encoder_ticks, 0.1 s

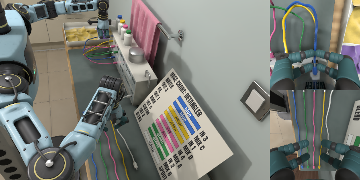R joints 76 76 -78 131 86 -91 55, 362 -261 907, 0 0 -100, 100 0 0, 24, tips 19 -20 109, 19 20 109, -19 20 109, -19 -20 109. L joints 54 62 -45 87 73 -101 -75, 496 406 900, -1 1 -100, 4 100 1, 0, tips 19 7 109, 19 -7 109, -19 -12 109, -19 11 108. Torso joints 653. Base. Camera 224 -723 1590, 31 65 -69, 93 -34 10
2913,2909,1161,3543,3029,1012,2678,24,19,-20,109,19,20,109,-19,20,109,-19,-20,109,2667,2750,1531,3039,2877,894,1193,0,19,7,109,19,-7,109,-19,-12,109,-19,11,108,653,0,0,2048

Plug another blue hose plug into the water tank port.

2913,2908,1161,3541,3029,1012,2678,24,19,-20,109,19,21,109,-19,21,109,-19,-21,109,2672,2743,1529,3031,2873,891,1191,0,19,-1,103,19,4,100,-19,-1,101,-19,2,102,653,0,0,2048
